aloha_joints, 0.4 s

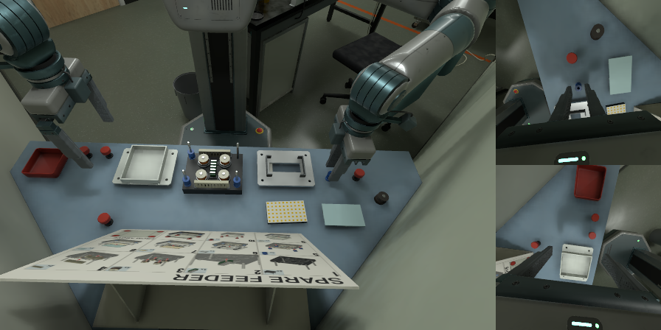R joints 106 45 -106 114 -82 81 -23, 554 -224 128, 0 1 -100, -100 1 0, 128. L joints 88 58 -95 108 -94 84 -40, 569 349 43, 0 1 -100, 100 -1 0, 32. Torso joints 638. Base. Camera 921 121 578, -56 1 -83, -1 100 2
[1.530, 1.006, -1.653, 1.883, -1.633, 1.469, -0.696, 0.25, 1.853, 0.781, -1.855, 1.982, -1.423, 1.409, -0.403, 1.00, 0.638, 0.000, 0.000, 0.000]

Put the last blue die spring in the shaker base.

[1.501, 1.003, -1.667, 1.876, -1.660, 1.436, -0.695, 0.25, 1.853, 0.781, -1.855, 1.982, -1.423, 1.409, -0.402, 1.00, 0.638, 0.000, 0.000, 0.000]
